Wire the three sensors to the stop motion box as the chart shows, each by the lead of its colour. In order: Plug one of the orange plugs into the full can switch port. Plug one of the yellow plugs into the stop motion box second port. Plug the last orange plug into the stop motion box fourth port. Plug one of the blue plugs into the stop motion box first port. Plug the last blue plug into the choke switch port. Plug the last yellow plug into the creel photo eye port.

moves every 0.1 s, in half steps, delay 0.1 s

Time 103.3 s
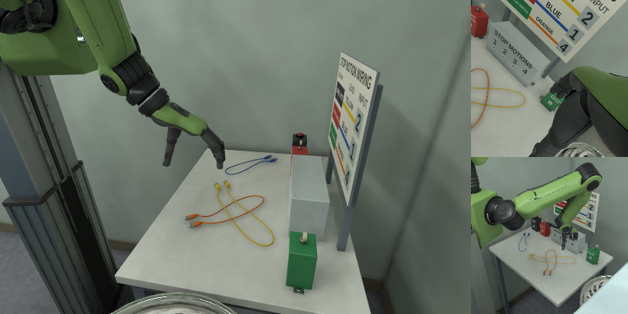C526 R473566378497600501600503506096t515488623i521606624m504606625r487607622e442451343

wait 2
Ri501500500r500489501
Ri502500500m501500500r500458494
Rm502500500r502437467
Rr503452448
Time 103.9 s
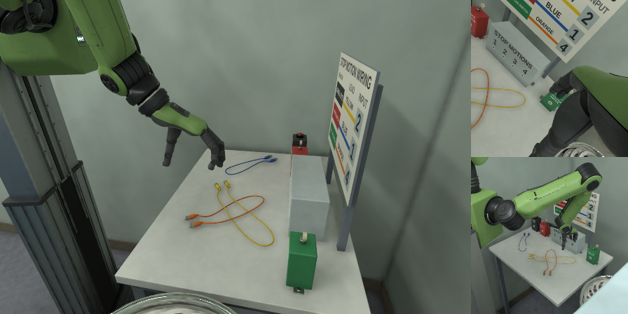C526 R473566378497600501600503506096t515488623i523605624m505606625r488560612e442451343

Ri501500500r502481459
Rr501497481
Rr500499493
Rr500500495
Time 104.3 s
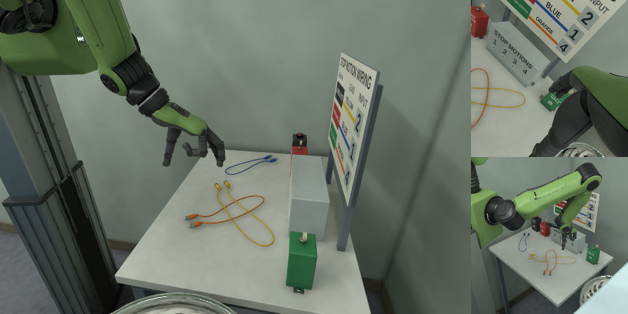C526 R473566378497600501600503506096t515488623i524605624m506606625r490539569e442451343

B500500505
B500500519
R500500502 B500500538
R502500504 B500500554
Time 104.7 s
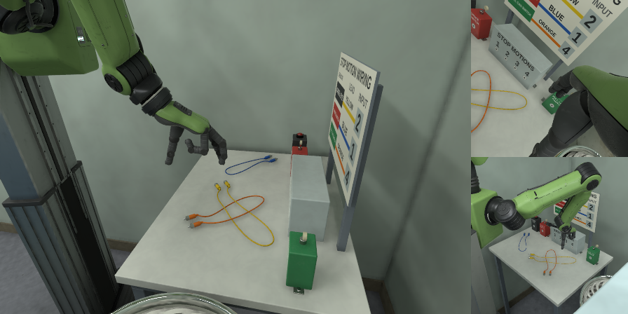C526 R476566383497600501599503511096t515488623i524605624m506606625r490540566e447451347

B500500563
R502500504 B500500566
B500500561
B500500550
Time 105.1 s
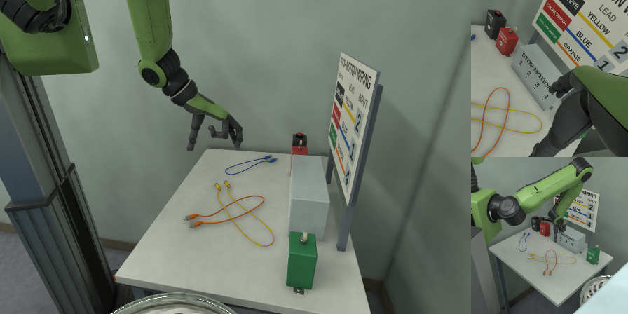C526 R485566406497600500596503529096t515488623i524605624m506606625r490540566e462451365

B500500535
B500500516
R498500496
hold
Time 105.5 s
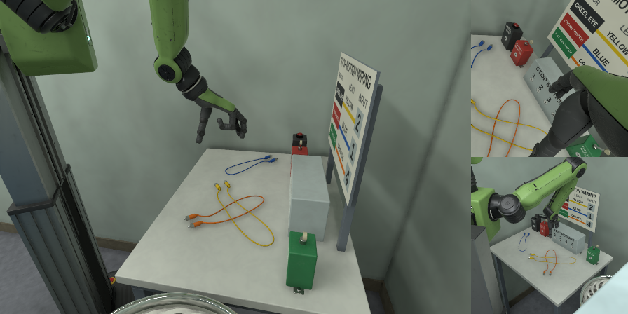C526 R486566413497600500593503536096t515488623i524605624m506606625r490540566e467451371

hold
hold
hold
R498504502498494502500t500503501i500494501m500497500
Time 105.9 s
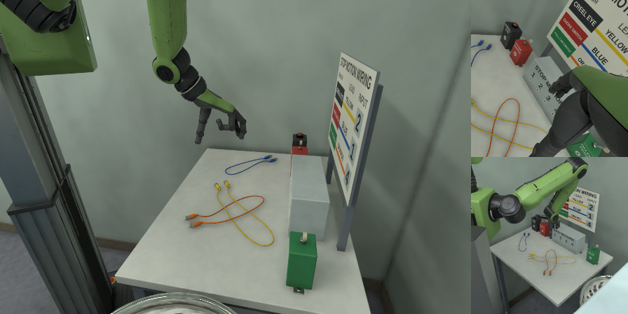C526 R486566413497600500594503535096t515488623i524605624m506606625r490540566e466451370

R494508501496488504500t500511501i500485501m500488500
R492512499495482507500t500512501i500486500m500488500
R490514499493480507500t500512500i500489500m500488500
R490514499493480509500t500511500i500488500m500488500
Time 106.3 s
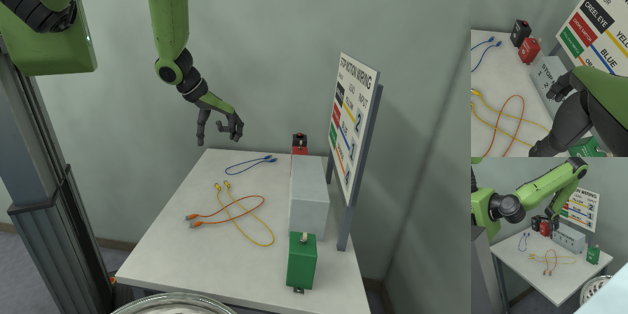C526 R485568412493600495589508545075t515501624i524589625m506593625r490540566e466452370

R490514501493478509500t500513500i500487500m500488500
R488512501495476509500t500513500i500488500m500488500
R486512499495474509500t500511500i500488500m501488500
R486512497495472509500t500510500i500495500m501488500
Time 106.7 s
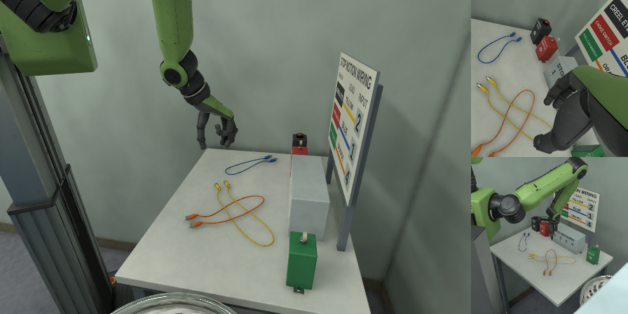C526 R482571412488599489579516559043t515516624i524573626m506577625r490540566e467452370

R484512495495470510500t500509500i500496500m500495500
R486512497497470510500t500503500i500498500m500496500
R488510497497468508500t500503500
R488508497499466508500t500504499i500497499m500496499r500500499
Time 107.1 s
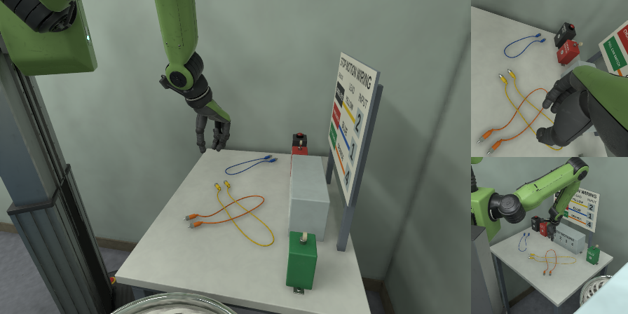C526 R479573411484597483562523575031t515523625i524569625m507570625r490540566e467453369

R486506497499466510500t500502500i500499500m500499500r501500500
R484506495499466510500r500500501
R486506495501466508500i500501500r500500501
R486504495503466508500
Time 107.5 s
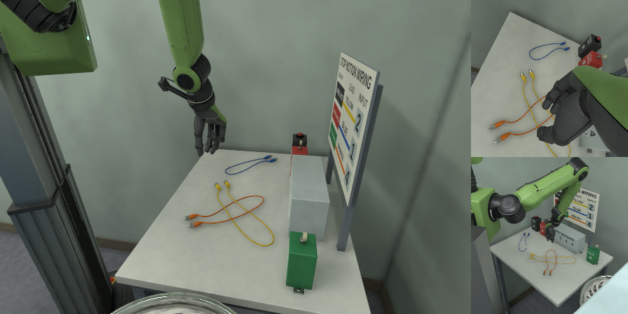C526 R476574410483596479540526588028t515525624i524568625m507568625r490540567e467454368

R486502495503466508500
R485500493505466508500
R487500493505466508500
R487500493507466507500
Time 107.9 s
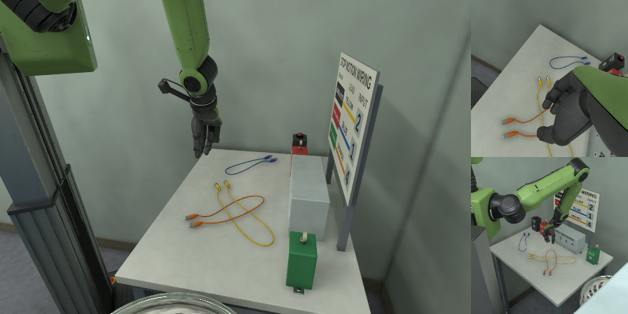C526 R473575408483596477515525596028t515525625i524568625m507568625r490540567e467455368

R488498495509466505500
R488496495509468505500
R490494495509468505500
R489492493510470505500
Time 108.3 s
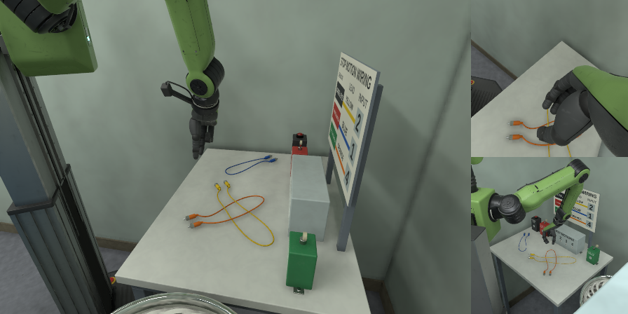C526 R471574408485597480490519598028t515525625i524568625m507568625r490540567e467456368

R490492495510470505500
R491492493510472505500
R491492495512474505500
R491492495512476505500
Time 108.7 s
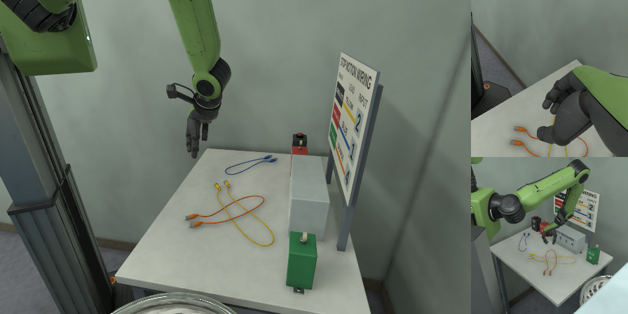C526 R469573407485598485470510595028t515525625i524568625m507568625r490540567e467457367

R493492495510478503500
R493492495510480503500
R493492495510482503500
R493492495510484503500
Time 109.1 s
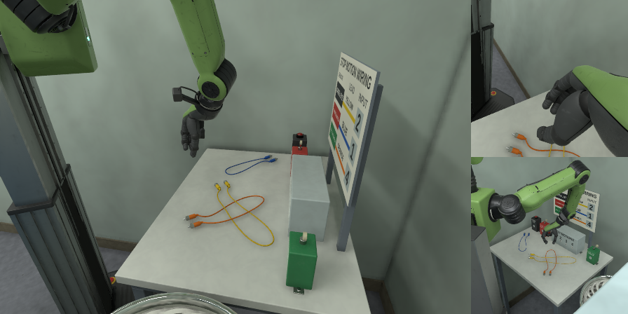C526 R467571406485598491456501590028t515525625i524568625m507568625r490540567e467458366

R496494496508486501500
R498496498
R498498500500496500500
hold
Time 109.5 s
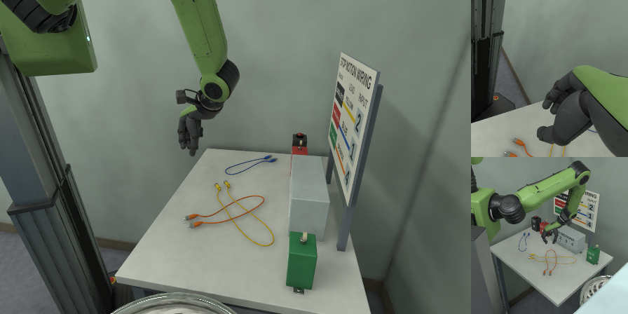C526 R467570406485599494450498586028t515525625i524568625m507568625r490540567e467458367

R500500500500500500500
hold
R500506500e500508498
R500516500e500516500
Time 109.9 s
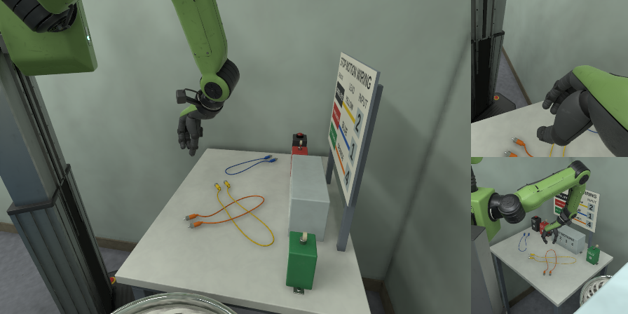C526 R467570405485599494450498586028t515525625i524568625m507568625r490540567e467458366

R500528502e500528500
R500538502e500538500
R500548502e500546502
R500556500e502550502
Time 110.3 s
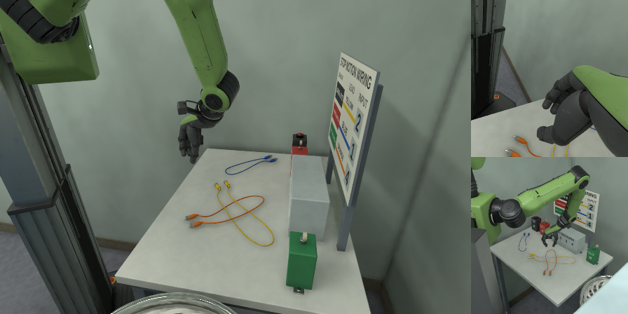C526 R466578405485599494450498586028t515525625i524568625m507568625r490540567e467466366

R500556500e502550502
R502552502e500546500
R502546504e500544500
R502548504e500546500
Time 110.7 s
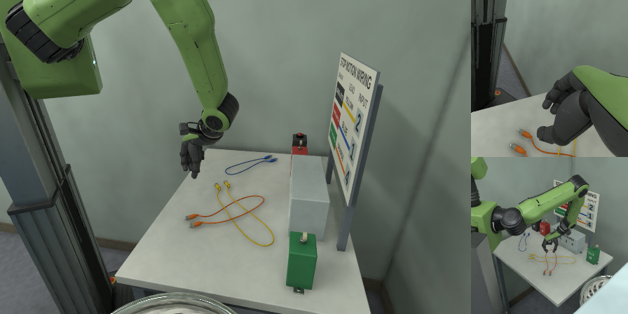C526 R466589405485599493450499586028t515525625i524568625m507568625r490540567e467476367

R500548504e500546500
R500548504e500546500
R502548504e500546500
R502550502e500546500
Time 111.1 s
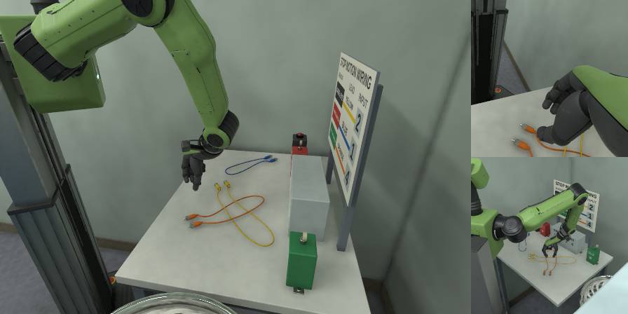C526 R466599405485599493450499586028t515525625i524568625m507568625r490540567e467486367

R502550502e500546500
R500548504e500546500
R500546504e500544500
R502548504e500546500
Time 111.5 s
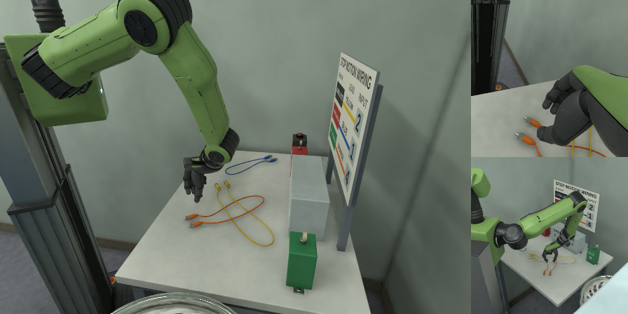C526 R466609405485599493450498586028t515525625i524568625m507568625r490540567e467496367

R502544502e500544500
R502538502e498542500
R500526502e498530500
R500512502
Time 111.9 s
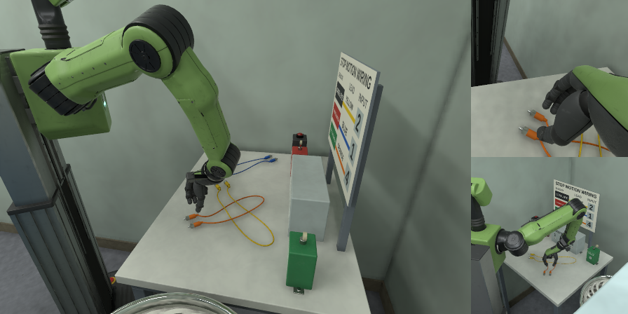C526 R467617405485599494450498586028t515525625i524568625m507568625r490540567e467505367

hold
hold
hold
hold
R500504500
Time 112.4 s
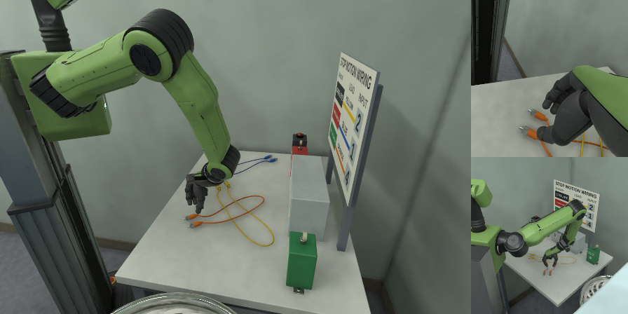C526 R466617405485599494450498586028t515525625i524568625m507568625r490540567e467505367

R500514500e500516500
R500530500e500530500
R500544502e500542502
R502552502e502546502
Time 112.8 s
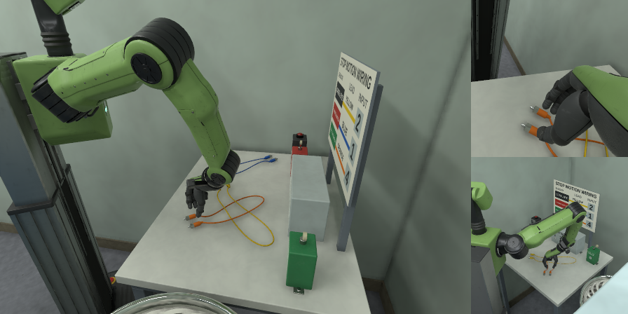C526 R466623405485599494450498586028t515525625i524568625m507568625r490540567e467510366

R502548502e500546502
R500538502e498542500
R500520502
hold
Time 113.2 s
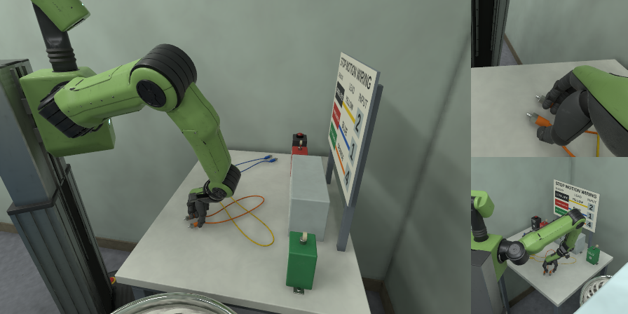C526 R467631406485599494450498586028t515525625i524568625m507568625r490540567e467518367

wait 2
R500502500
hold
R500504500500502500500
R498506498500504500500
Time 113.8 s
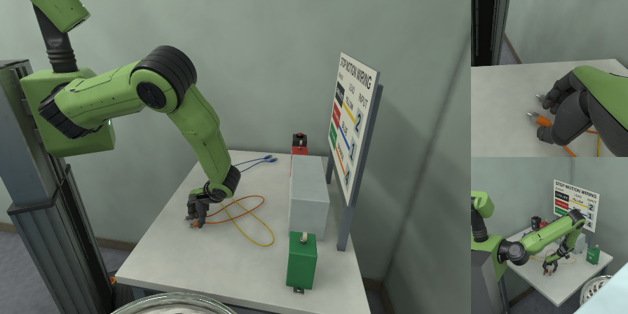C526 R467631405485599494450498586028t515525625i524568625m507568625r490540567e467519366

R498508498
R498506498
R498504498
R498504500500500498500
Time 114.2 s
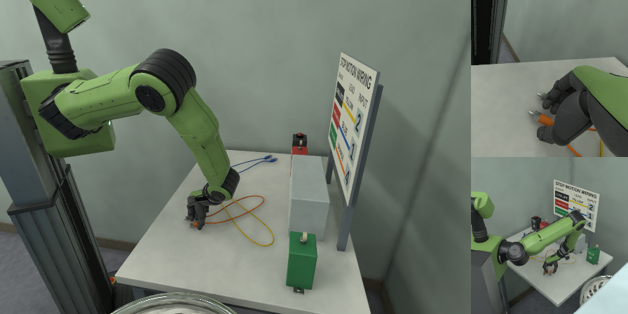C526 R466632405485599494451498587028t515525625i524568625m507568625r490540567e467520366

hold
R500502500
R500500500
hold
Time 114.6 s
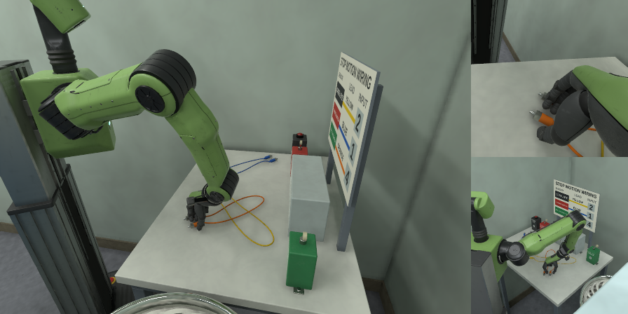C526 R466633405486599494451498587028t515525625i524568625m507568625r490540567e467520365

hold
hold
hold
hold
Rt500505500i500497500m500496500
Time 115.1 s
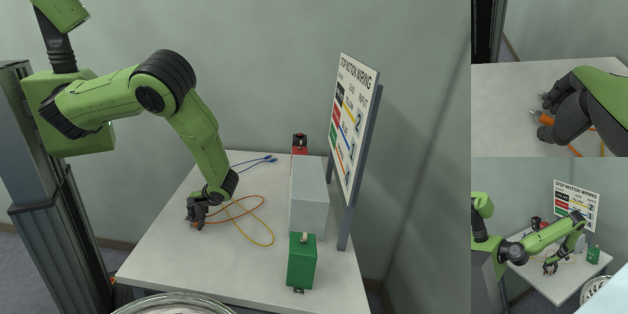C526 R466633405485599494451498587028t515525625i524568625m507568625r490540567e467520365

Rt500506500i500496500m500495500
R500500502t500505500m500495500
Rt500505500i500496500m500495500
Rt500505500i500496500m500495500
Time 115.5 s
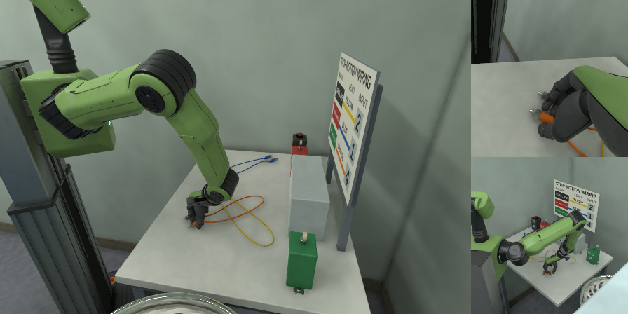C526 R466633405486599494451499587016t515532625i524564625m507562625r490540567e467520366

Rt500505500i500496500m500495500
Rt500505500i500496500m500494500
Rt500500499i500496500m500500499
Rt500502499i500499500m500498499
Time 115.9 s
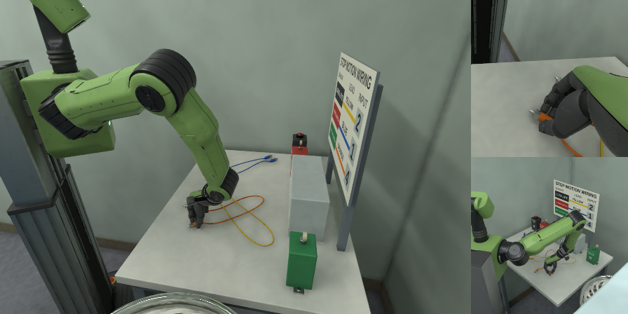C526 R466632405486599494451499587010t515534625i524559625m507559626r490540567e467519366

Rt501511497i499498499m499494498r500500498
Rt501519494i499495498m499490496r500500497
Rt502524491i498491496m499488494r500500497
Rr500500497
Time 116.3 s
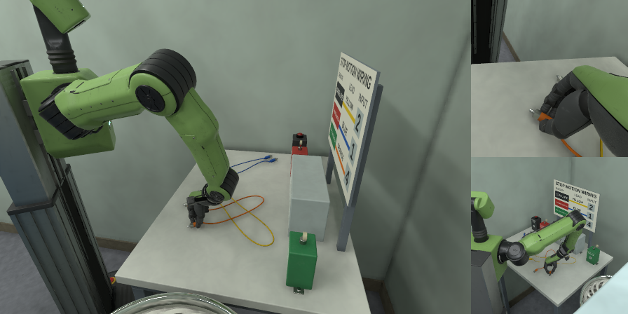C526 R466632405486599494451499587007t516536624i523559625m506558626r490540564e467519366

R500502500t502522492r500500497
Rr500500497
Rr500500497
hold
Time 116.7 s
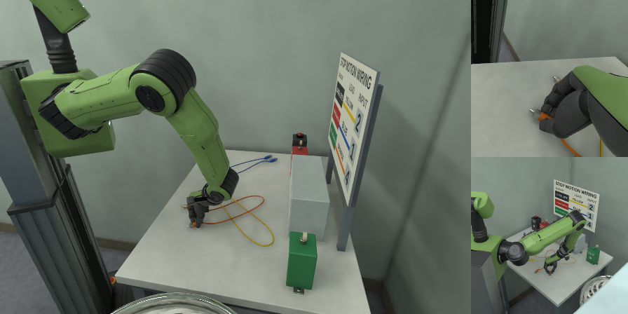C526 R466632405486599494451499587007t516536624i523559625m506558626r490540560e467519366

Rr500501497
hold
hold
Rt501521491r500501499
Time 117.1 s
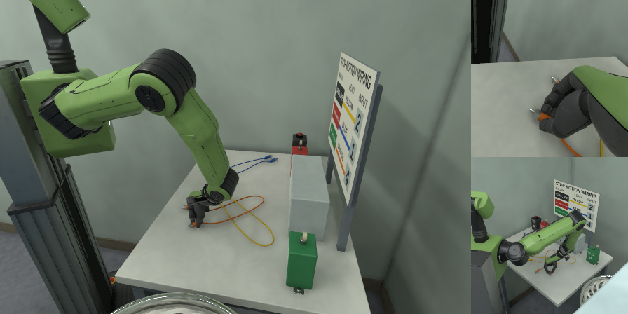C526 R466632405486599494451499587007t516536624i523559625m506558626r490541557e467519366

hold
hold
Rt501521492r500501499
hold
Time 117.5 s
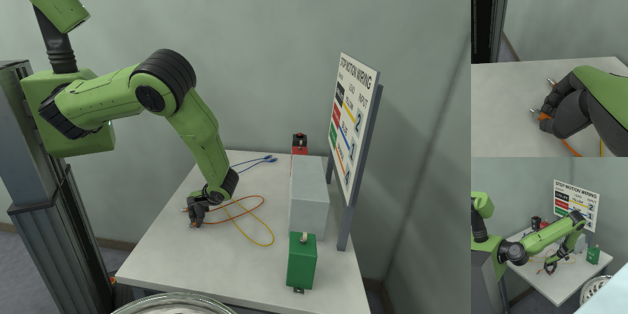C526 R466632405486599494451499587007t516537624i523559625m506558626r490542556e467519366

hold
hold
hold
hold
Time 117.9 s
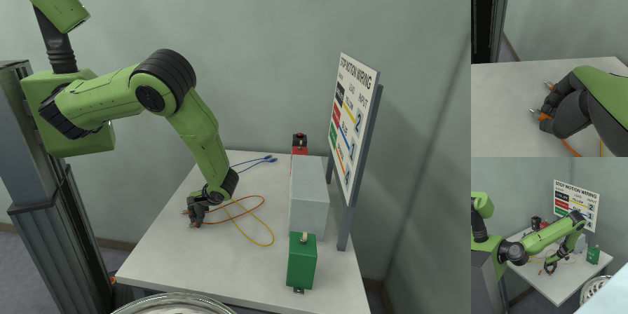C526 R466632405486599494451499587007t515536624i523559624m506558626r490543556e467519366

hold
hold
hold
hold
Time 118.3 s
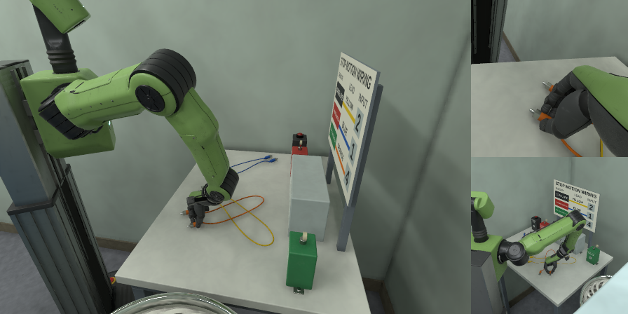C526 R466632405486599494451499587007t515536624i523559624m506558626r490543556e467519366

hold
hold
hold
hold
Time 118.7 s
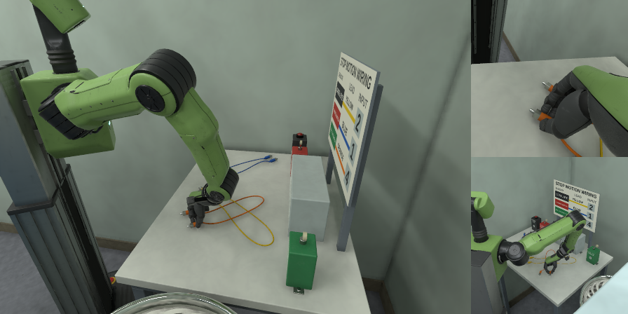C526 R466632405486599494451499587007t515536624i523559624m506558626r490543556e467519366

hold
hold
hold
Rt500521492
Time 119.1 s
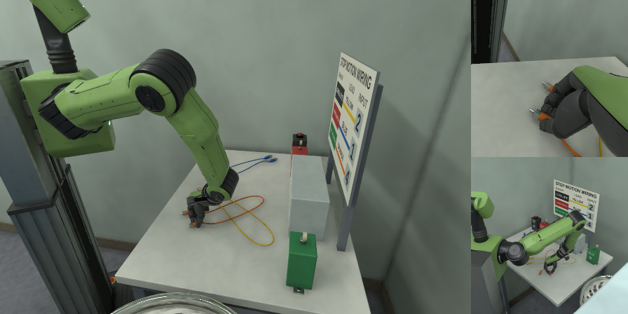C526 R466632405486599494451499587007t515536624i523559624m506558626r490543556e467519366

hold
hold
hold
hold
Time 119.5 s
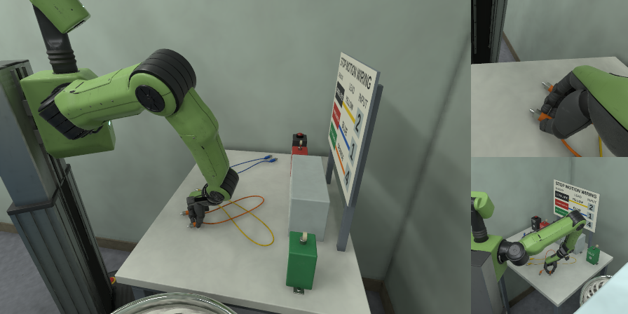C526 R466632405486599494451499587007t515536624i523559624m506558626r490543556e467519366

hold
hold
hold
hold
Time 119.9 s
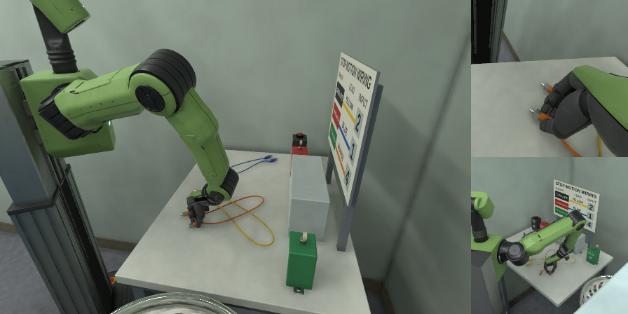C526 R466632405486599494451499587007t515536624i523559624m506558626r490543556e467519366

hold
hold
hold
hold
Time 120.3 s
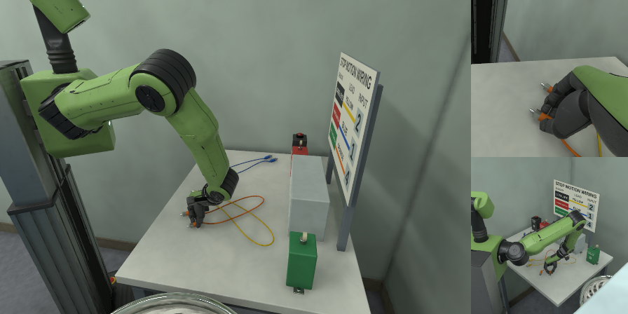C526 R466632405486599494451499587007t515536624i523559624m506558626r490543556e467519366

hold
hold
hold
hold
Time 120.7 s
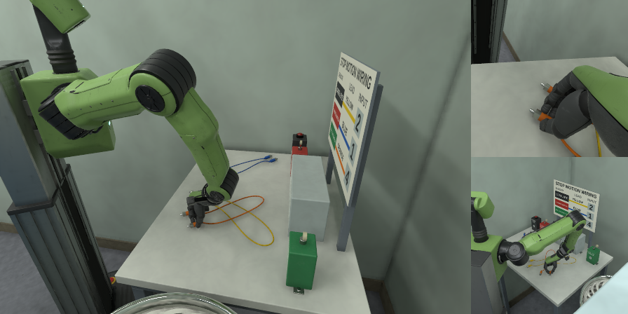C526 R466632405486599494451499587007t515536624i523559624m506558626r490543556e467519366

hold
hold
hold
hold
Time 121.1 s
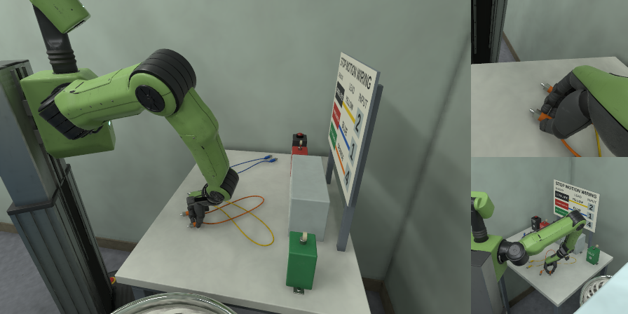C526 R466632405486599494451499587007t515536624i523559624m506558626r490543556e467519366

hold
hold
hold
hold
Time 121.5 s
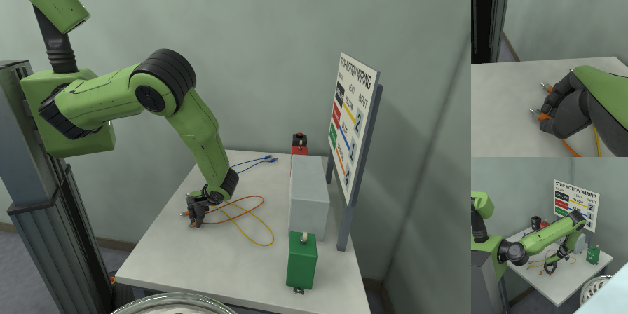C526 R466632405486599494451499587007t515536624i523559624m506558626r490543556e467519366

hold
hold
hold
hold
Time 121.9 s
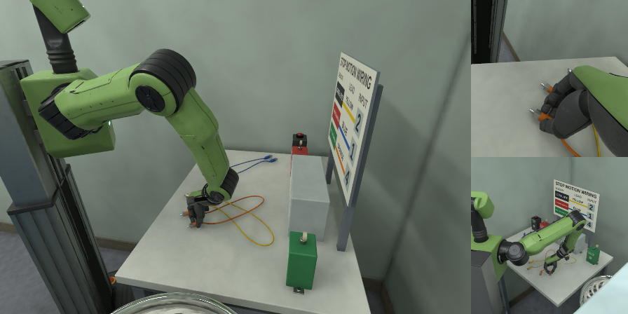C526 R466632405486599494451499587007t515536624i523559624m506558626r490543556e467519366

Rt499521492i499492498m499488494
R500500500
R500492500e500492500
R500478500e500476500
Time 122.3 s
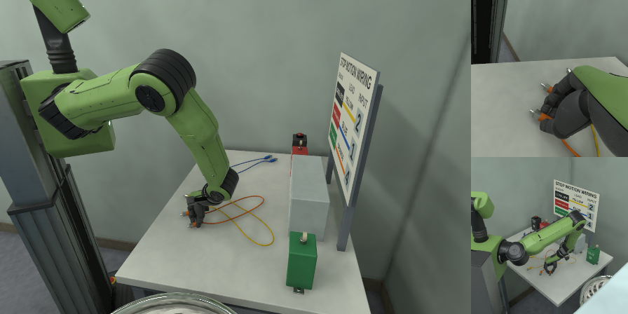C526 R466632405486599494451498587007t514536624i523558625m506558626r490543556e467519366

R500464500e500464500
R498464500e500462500
R498476500e500474500
hold
